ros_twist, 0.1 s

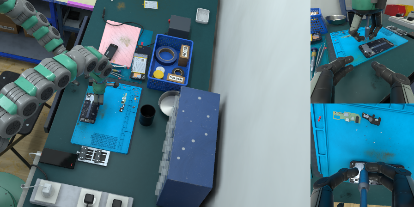R 670 168 39, 0 -1 -100, -29 -96 1, 13, tips 0 -16 129, 12 15 130, -12 15 130. L 611 279 51, 47 -72 -52, -84 -54 0, 40, tips 0 29 145, 12 -28 146, -12 -28 147. Camera 455 -762 1531, 26 48 -84, 95 -29 13

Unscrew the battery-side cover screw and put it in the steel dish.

right_twist: {linear: {x: 0.006, y: -0.003, z: 0.005}, angular: {x: -0.04, y: -0.02, z: -1.40}}
right_gripper: {position: 0.013}
right_thumb: {thumb_x: 0.000, thumb_y: 0.000, thumb_z: 0.000}
right_index: {index_x: 0.000, index_y: 0.000, index_z: 0.000}
right_middle: {middle_x: 0.000, middle_y: 0.000, middle_z: 0.000}
left_twist: {linear: {x: 0.000, y: 0.000, z: 0.000}, angular: {x: 0.00, y: 0.00, z: 0.00}}
left_gripper: {position: 0.040}
left_thumb: {thumb_x: 0.000, thumb_y: 0.000, thumb_z: 0.000}
left_index: {index_x: 0.000, index_y: 0.000, index_z: 0.000}
left_middle: {middle_x: 0.000, middle_y: 0.000, middle_z: 0.000}
